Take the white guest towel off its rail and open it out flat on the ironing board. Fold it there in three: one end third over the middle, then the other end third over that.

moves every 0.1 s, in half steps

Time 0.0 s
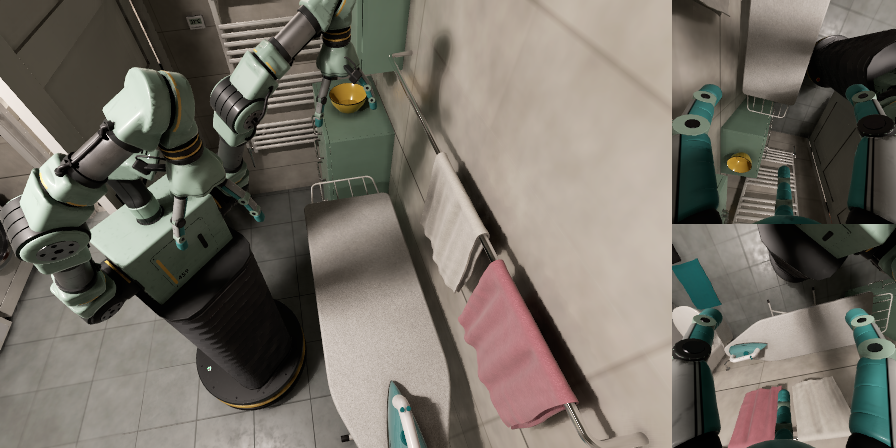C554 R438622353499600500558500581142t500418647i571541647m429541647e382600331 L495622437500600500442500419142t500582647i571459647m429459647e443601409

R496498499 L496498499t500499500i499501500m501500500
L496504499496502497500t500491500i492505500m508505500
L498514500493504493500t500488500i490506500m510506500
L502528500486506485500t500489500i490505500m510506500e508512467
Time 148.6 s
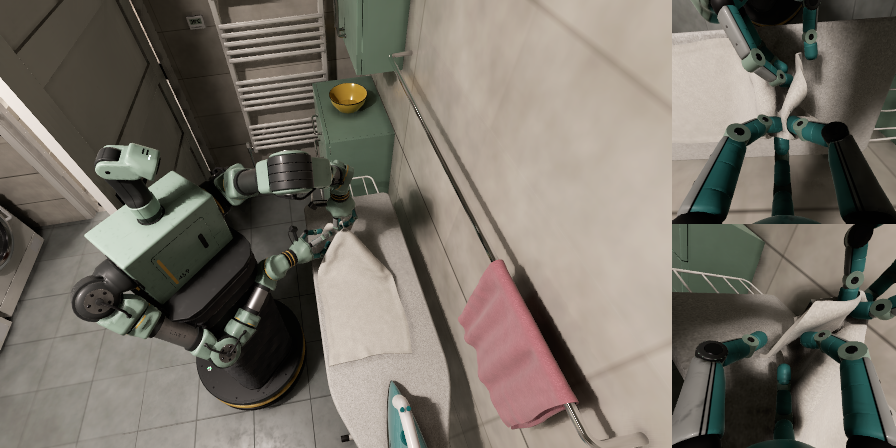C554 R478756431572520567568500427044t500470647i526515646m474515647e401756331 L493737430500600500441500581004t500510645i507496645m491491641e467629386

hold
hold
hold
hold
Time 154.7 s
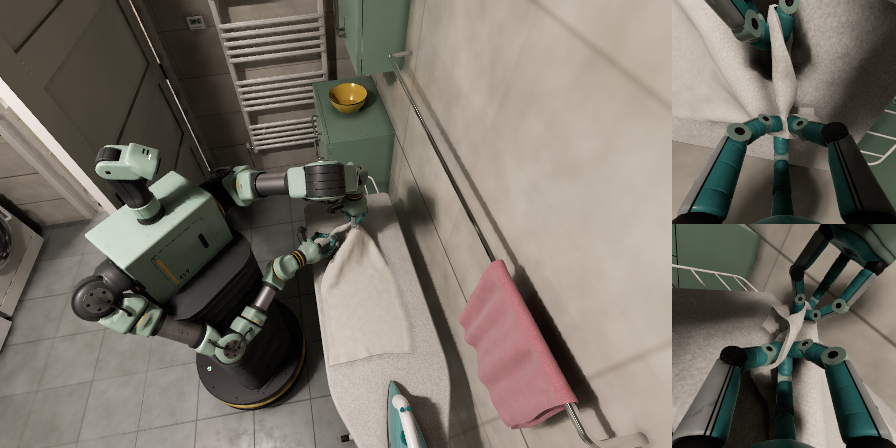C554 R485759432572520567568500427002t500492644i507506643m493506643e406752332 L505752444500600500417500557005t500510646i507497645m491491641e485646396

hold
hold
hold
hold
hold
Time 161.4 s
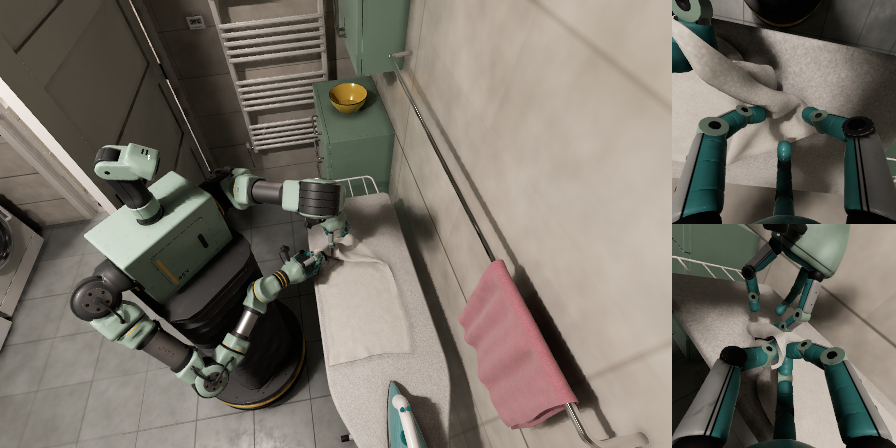C554 R472757411572520567568500427000t500492644i506506643m493506643e396754311 L486760434500600500426500568047t500532647i528484647m472484647e482649386

L517488529500546500500e512486535
L519492532500546500500e513492533
L517496529500544500500e515496531
L517498527500544500500e513498531
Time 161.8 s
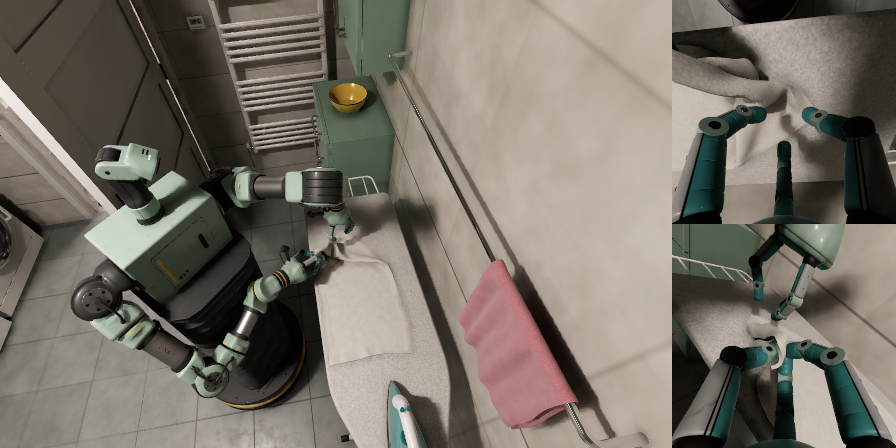C554 R473757411572520567568500427000t500492644i506506643m493506643e396754311 L490759438500600499446500584047t500532647i528484647m472484647e484647392

L516500527502544498500e515500529
L516504527502546498500e515504529
L514508527500546498500
L514512527500544500500
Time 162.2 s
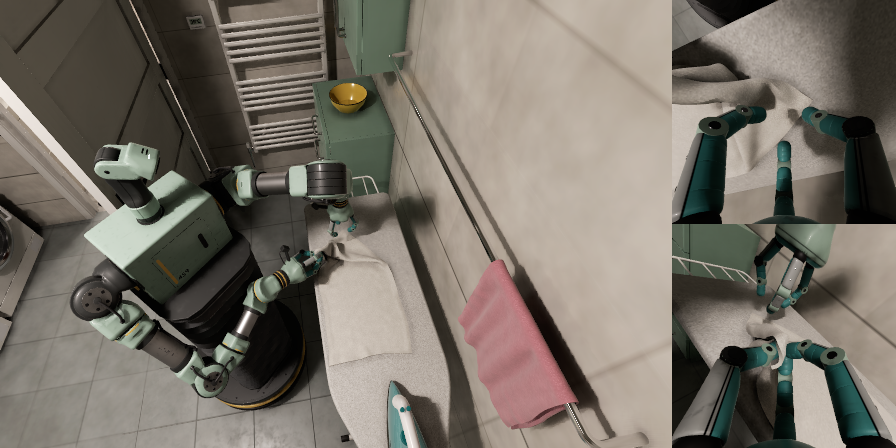C554 R472756411572520567568500427000t500492644i506506643m493506643e396754311 L493759443500600500469500595047t500532647i528484647m472484647e486647398

L512514526500542500500
L512516524500540500500
L511514520500536500500
L507512516500528500500
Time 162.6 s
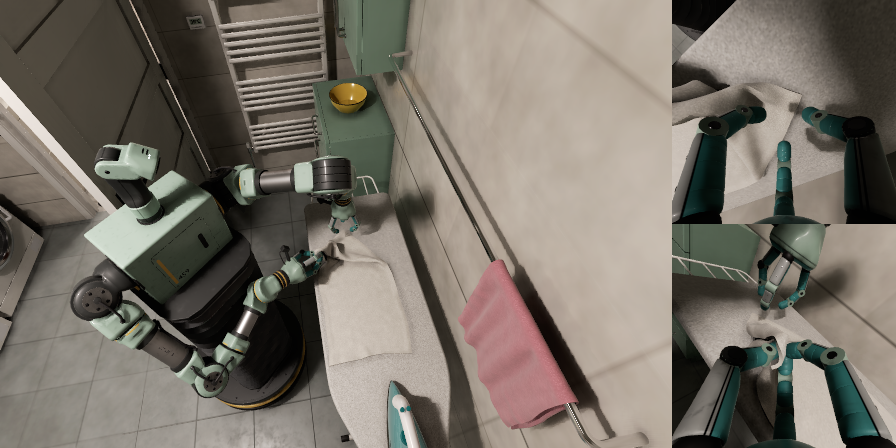C554 R473757411572520567568500427000t500492644i506506643m493506643e396754311 L495762447500600500491500600047t500532647i528484647m472484647e489649403

hold
L499502504500508498500
hold
hold
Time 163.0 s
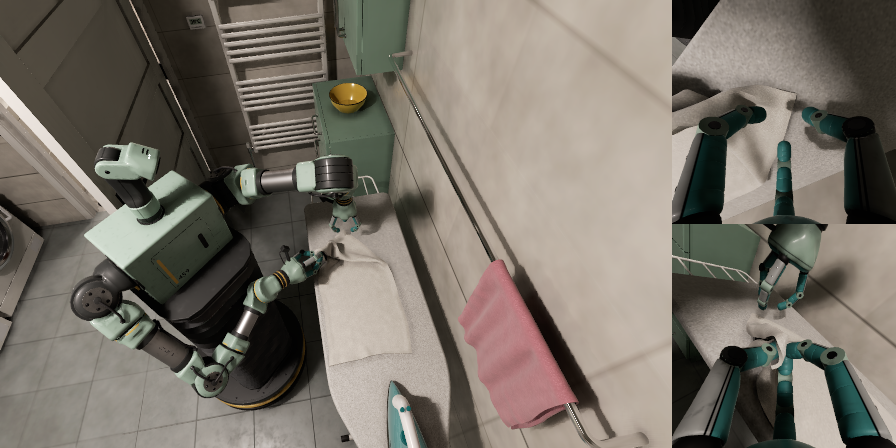C554 R472757411572520567568500427000t500492644i506506643m493506643e396754311 L496763448500600500499500600047t500532647i528484647m472484647e490650404

hold
L496500499
L494516497
L491536494e512534500
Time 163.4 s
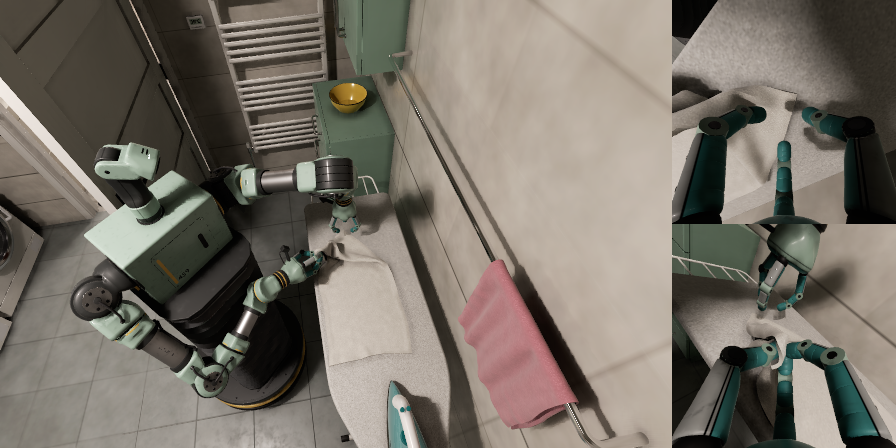C554 R472757411572520567568500427000t500492644i506506643m493506643e396754311 L496765448500600500499500600047t500532647i528484647m472484647e490650404

L489552492e516548499
L488554490e516550499
L489538492
L493520495500500500500
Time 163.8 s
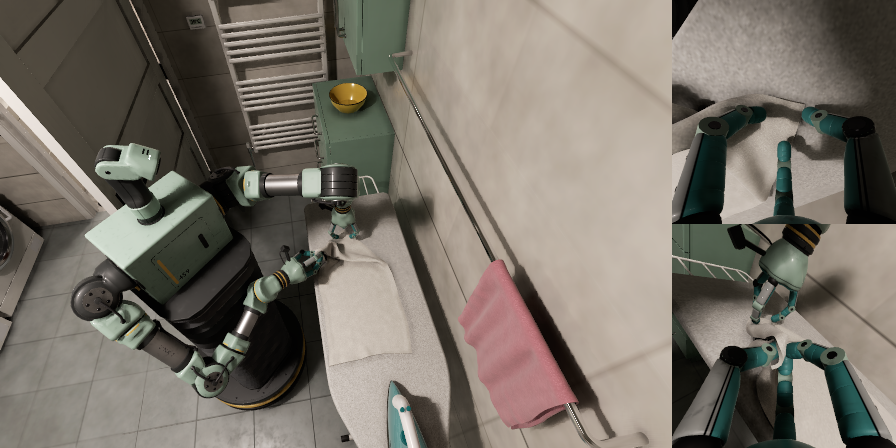C554 R473757411572520567568500427000t500492644i506506643m493506643e396754311 L495773446500600500499500600047t500532647i528484647m472484647e492657404

hold
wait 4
L496498499
L496502499
L496506499
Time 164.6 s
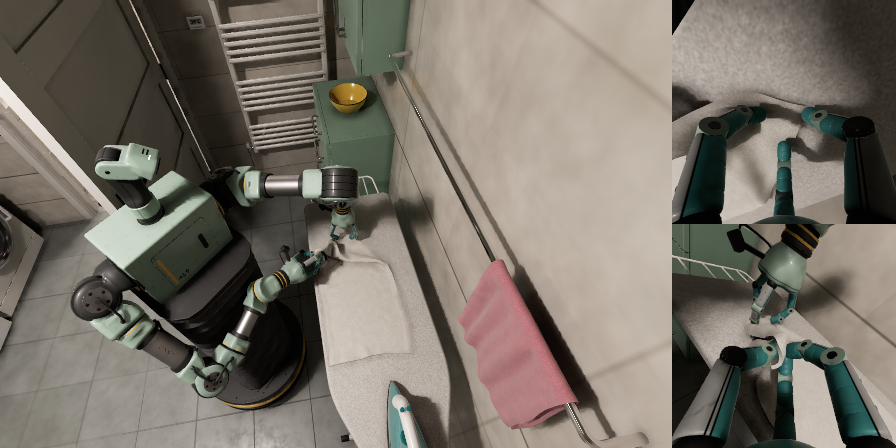C554 R473757411572520567568500427000t500492644i506506643m493506643e396754311 L495774446500600500499500600047t500532647i528484647m472484647e493659404

L496508501
L496508501
L496508501
L498508500
